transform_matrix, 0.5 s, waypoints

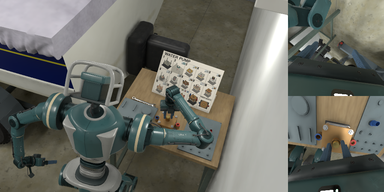R 373 -300 944, 0 0 -100, 30 -95 0, 30. L 82 390 557, 61 -46 -64, 18 87 -46, 110. Base. Camera -761 -391 2283, 67 15 -72, 27 -96 6
right matrix: 0.954 0.300 0.000 0.373 0.300 -0.954 -0.003 -0.300 -0.001 0.003 -1.000 0.944; gripper: 0.030
left matrix: -0.772 0.176 0.611 0.082 -0.166 0.872 -0.460 0.390 -0.614 -0.457 -0.644 0.557; gripper: 0.110
base: 0.000 0.000 0.000

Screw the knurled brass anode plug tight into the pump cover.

right matrix: 0.064 0.998 0.003 0.374 0.998 -0.064 -0.002 -0.300 -0.002 0.003 -1.000 0.944
left matrix: -0.772 0.176 0.611 0.083 -0.166 0.872 -0.460 0.391 -0.613 -0.457 -0.644 0.556
